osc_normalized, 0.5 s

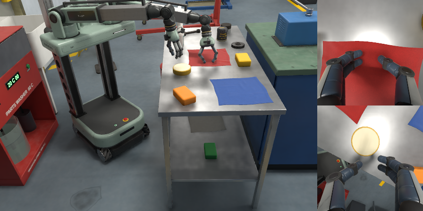R 689 156 930, 8 11 -99, 98 -17 6, 35, tips 0 -27 145, 12 25 146, -12 25 146. L 739 397 820, 32 -19 -93, -70 -71 -9, 35, tips 0 27 145, 12 -25 146, -12 -25 146. Camera 1688 -818 1553, -63 52 -57, 67 74 -6

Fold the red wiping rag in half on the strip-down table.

[-0.001, 0.001, 0.000, 0.000, 0.000, 0.000, 0.44, 0.000, 0.000, 0.000, 0.000, 0.000, 0.000, 0.000, 0.000, 0.000, -0.073, -0.088, 0.005, 0.169, 0.210, -0.127, 0.42, 0.000, 0.006, 0.000, 0.000, 0.000, 0.000, 0.000, 0.000, 0.000]
